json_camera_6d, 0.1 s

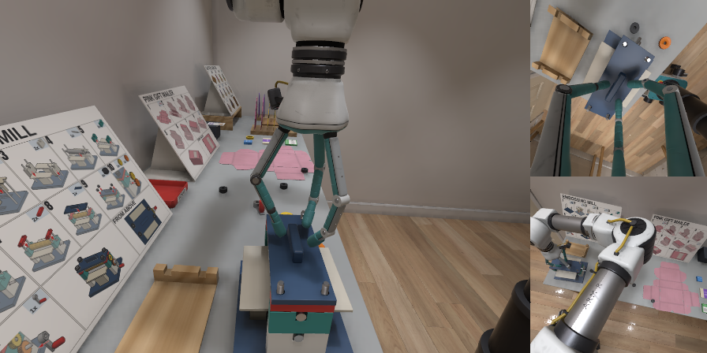R 50 74 383, -4 93 37, 100 2 5, 38, tips 0 -26 200, 22 13 199, -22 13 200. Base. Camera 364, 5 -92 -38
{"arm": {"position": [0.050, 0.074, 0.383], "rotation": [-0.041, -0.373, 0.927, 0.998, 0.025, 0.054], "gripper": 0.038, "thumb": [0.000, -0.026, 0.200], "index": [0.022, 0.013, 0.199], "middle": [-0.022, 0.013, 0.200]}, "base": [0.000, 0.000, 0.000]}

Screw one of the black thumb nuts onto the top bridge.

{"arm": {"position": [0.040, 0.038, 0.416], "rotation": [-0.277, -0.372, 0.886, 0.960, -0.067, 0.272], "gripper": 0.038, "thumb": [0.000, -0.026, 0.200], "index": [0.022, 0.014, 0.199], "middle": [-0.023, 0.013, 0.199]}, "base": [0.000, 0.000, 0.000]}
